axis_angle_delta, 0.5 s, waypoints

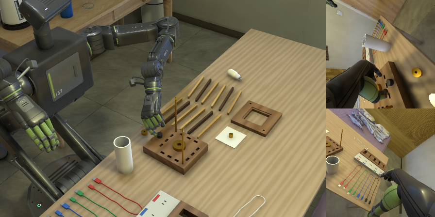R 368 -326 307, 0 0 -100, 100 0 0, 96, tips 15 -12 123, 21 106 124, 4 106 125, -13 107 122, -28 104 102. L 473 86 78, 46 7 -88, -15 99 0, 24, tips 15 -19 124, 15 -74 125, 7 -43 74, -10 -40 66, -21 -39 60. Base. Camera 1195 -808 1128, -47 61 -64, 80 59 -3

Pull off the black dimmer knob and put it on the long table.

right position: 0.0 0.0 0.0
left position: -0.1 0.1 -0.8; gripper: 1.8; thumb: 0.0 -0.7 -0.1; index: 0.0 0.7 -0.1; middle: 0.0 0.0 -0.1; ring: 0.0 0.0 -0.2; little: 0.0 0.0 -0.1
base: 0.0 0.0 0.0
